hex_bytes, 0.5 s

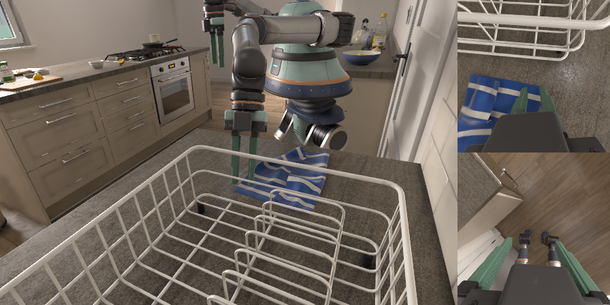R -46 143 952, 0 100 0, -30 0 95, 80. L 13 299 445, -10 91 -39, -96 1 28, 22. Camera 1236, -3 47 88, 100 5 0

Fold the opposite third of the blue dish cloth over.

8008008008008008000007B97ED887800800800BAE
